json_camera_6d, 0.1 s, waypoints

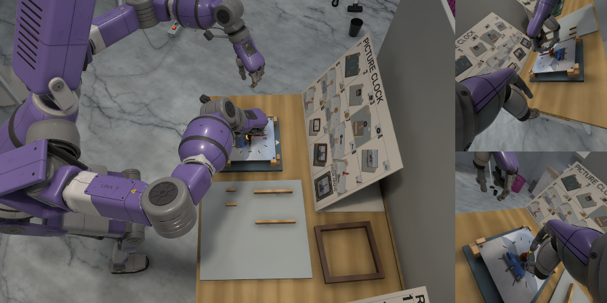R 68 -53 1157, 4 50 86, 87 -44 22, 2, tips 17 34 106, 19 57 108, 6 44 63, -10 43 56. L 66 -225 1246, 4 51 86, -64 -65 41, 16, tips 15 -25 125, 15 -68 125, 6 -43 74, -10 -41 66. Base. Camera 1043, -4 -50 -86
{"right": {"position": [0.068, -0.053, 1.157], "rotation": [-0.494, -0.743, 0.452, 0.869, -0.444, 0.220], "gripper": 0.002, "thumb": [0.017, 0.034, 0.106], "index": [0.019, 0.057, 0.108], "middle": [0.006, 0.044, 0.063], "ring": [-0.010, 0.043, 0.056]}, "left": {"position": [0.066, -0.225, 1.246], "rotation": [-0.770, 0.565, -0.298, -0.637, -0.652, 0.411], "gripper": 0.016, "thumb": [0.015, -0.025, 0.125], "index": [0.015, -0.068, 0.125], "middle": [0.006, -0.043, 0.074], "ring": [-0.010, -0.041, 0.066]}, "base": [0.000, 0.000, 0.000]}

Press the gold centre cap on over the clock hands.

{"right": {"position": [0.068, -0.053, 1.157], "rotation": [-0.494, -0.743, 0.452, 0.869, -0.443, 0.220], "gripper": 0.000, "thumb": [0.018, 0.040, 0.104], "index": [0.020, 0.050, 0.105], "middle": [0.006, 0.045, 0.063], "ring": [-0.010, 0.042, 0.056]}, "left": {"position": [0.066, -0.226, 1.246], "rotation": [-0.770, 0.564, -0.298, -0.637, -0.652, 0.411], "gripper": 0.014, "thumb": [0.015, -0.026, 0.125], "index": [0.014, -0.068, 0.125], "middle": [0.006, -0.044, 0.075], "ring": [-0.010, -0.041, 0.065]}, "base": [0.000, 0.001, 0.000]}
